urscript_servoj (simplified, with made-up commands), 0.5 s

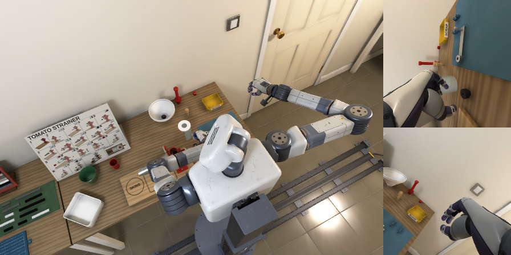R joints 80 101 -96 126 47 -21 40, 476 -397 1124, 37 8 -93, 91 19 38, 8, tips 15 35 125, 23 59 125, 6 59 125, -10 40 66, -22 39 60. L joints 44 6 -96 89 -8 -92 50, 470 -25 870, 33 56 -76, -87 49 -1, 28, tips 16 -17 124, 15 -76 126, 6 -43 74, -10 -40 66, -22 -39 60. Torso joints 840. Base. Camera -215 212 2270, 48 -16 -86, -43 -90 -7
right: servoj([1.3973, 1.7631, -1.6810, 2.1930, 0.8281, -0.3636, 0.6973])
right: rq_move(233)
right: set_thumb([0.015, 0.035, 0.125])
right: set_index([0.023, 0.059, 0.125])
right: set_middle([0.006, 0.059, 0.125])
right: set_ring([-0.010, 0.040, 0.066])
right: set_little([-0.022, 0.039, 0.060])
left: servoj([0.7678, 0.1065, -1.6781, 1.5512, -0.1393, -1.6100, 0.8657])
left: rq_move(181)
left: set_thumb([0.016, -0.017, 0.124])
left: set_index([0.015, -0.076, 0.126])
left: set_middle([0.006, -0.043, 0.074])
left: set_ring([-0.010, -0.040, 0.066])
left: set_little([-0.022, -0.039, 0.060])
set_torso([0.840])
set_base([0.000, 0.000, 0.0000])

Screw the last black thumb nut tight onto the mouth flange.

right: servoj([1.3973, 1.7634, -1.6812, 2.1929, 0.8280, -0.3626, 0.6975])
right: rq_move(232)
right: set_index([0.024, 0.059, 0.125])
right: set_little([-0.021, 0.039, 0.060])
left: servoj([0.7301, 0.0761, -1.7180, 1.4284, -0.1624, -1.5255, 0.9276])
left: set_thumb([0.015, -0.017, 0.124])
left: set_middle([0.007, -0.044, 0.074])
left: set_ring([-0.010, -0.040, 0.065])
set_base([0.000, 0.000, -0.0002])
